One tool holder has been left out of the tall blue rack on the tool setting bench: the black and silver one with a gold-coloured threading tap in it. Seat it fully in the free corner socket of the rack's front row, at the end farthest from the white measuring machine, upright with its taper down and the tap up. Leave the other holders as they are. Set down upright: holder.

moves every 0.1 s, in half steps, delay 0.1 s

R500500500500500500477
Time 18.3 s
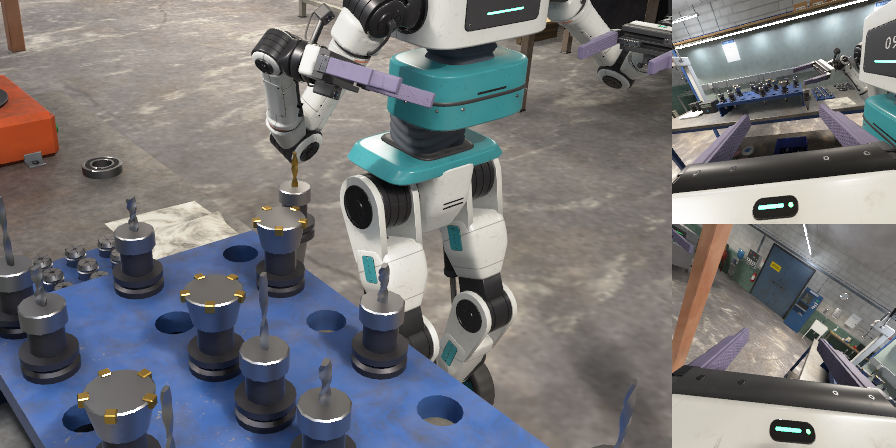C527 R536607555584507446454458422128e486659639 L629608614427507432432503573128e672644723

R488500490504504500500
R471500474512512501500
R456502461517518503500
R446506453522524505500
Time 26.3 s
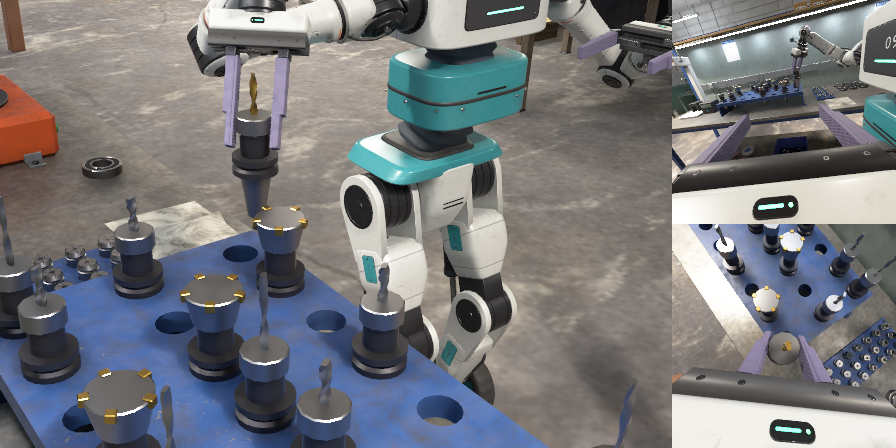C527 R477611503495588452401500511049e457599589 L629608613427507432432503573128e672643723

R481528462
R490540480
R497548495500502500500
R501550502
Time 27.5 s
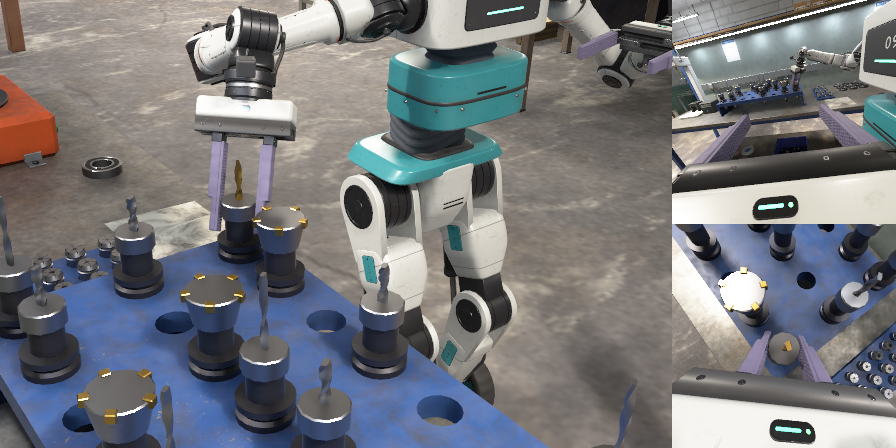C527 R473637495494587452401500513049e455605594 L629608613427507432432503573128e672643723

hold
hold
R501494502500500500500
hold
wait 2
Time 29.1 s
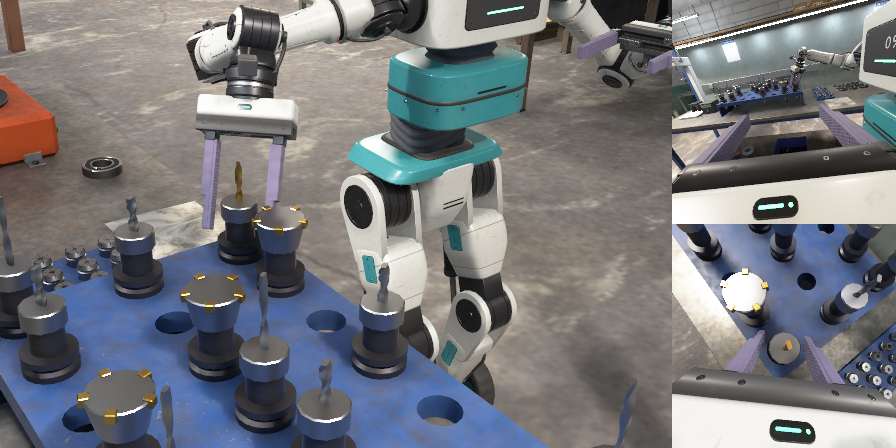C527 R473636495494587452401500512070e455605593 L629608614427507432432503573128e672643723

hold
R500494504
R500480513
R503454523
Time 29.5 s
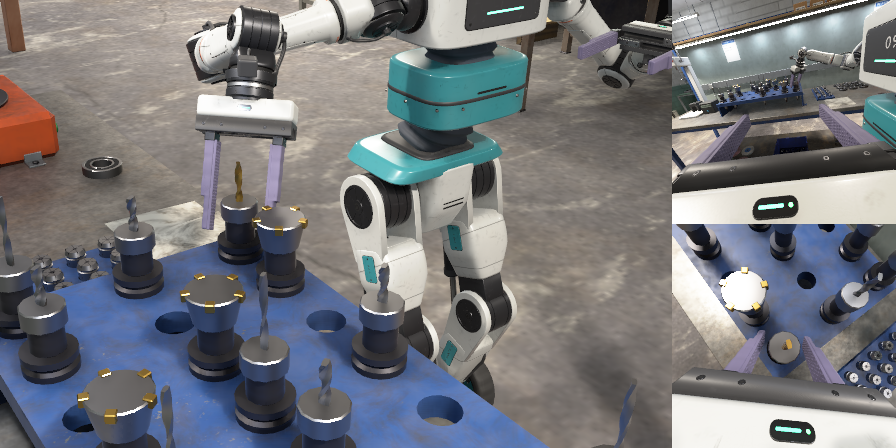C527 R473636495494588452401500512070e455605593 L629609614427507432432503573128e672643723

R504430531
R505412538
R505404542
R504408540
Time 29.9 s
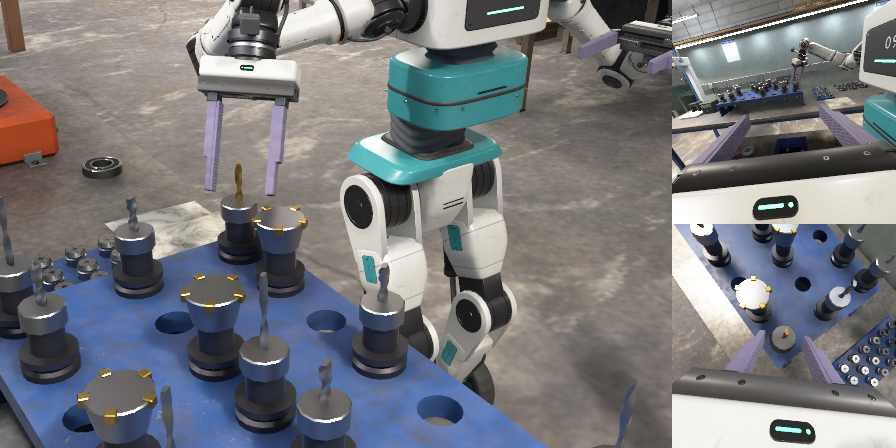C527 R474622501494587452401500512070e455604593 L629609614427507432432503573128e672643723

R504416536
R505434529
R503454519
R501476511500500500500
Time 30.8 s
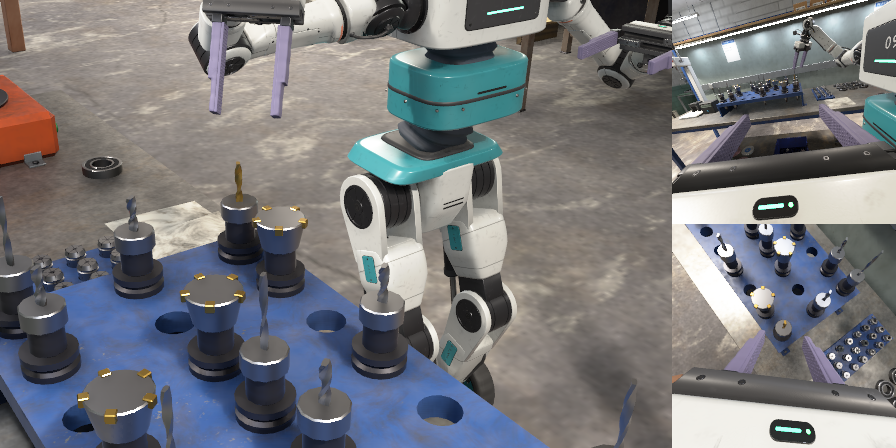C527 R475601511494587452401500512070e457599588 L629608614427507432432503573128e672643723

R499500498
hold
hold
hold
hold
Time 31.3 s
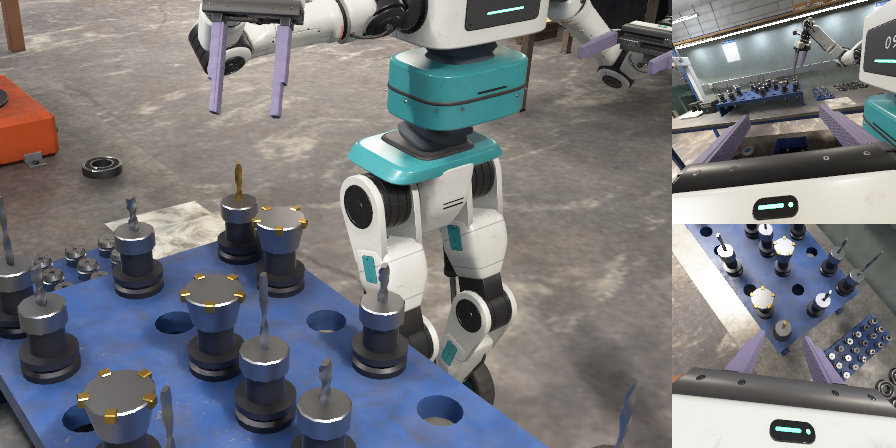C527 R475601511494587452401500512070e457599587 L629608614427507432432503573128e672643723

hold
hold
hold
hold
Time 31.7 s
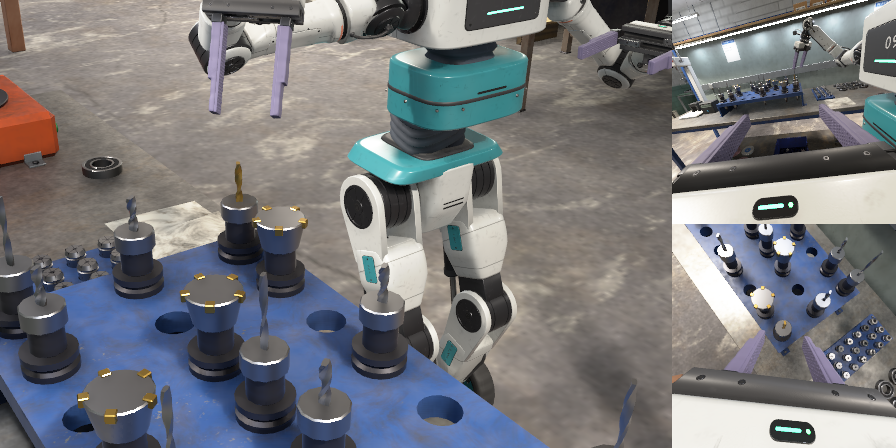C527 R475601511494587452401500512070e457599587 L629608614427507432432503573128e672643723

hold
hold
hold
hold
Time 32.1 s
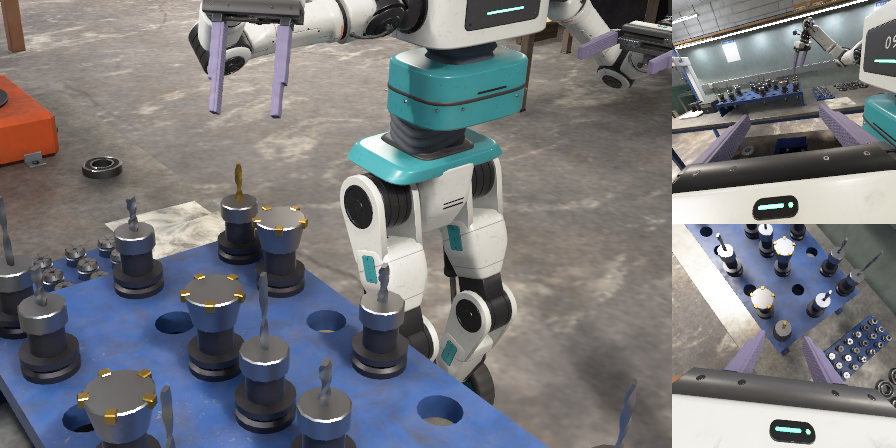C527 R475601511494587452401500512070e457599587 L629608614427507432432503573128e672643723

done
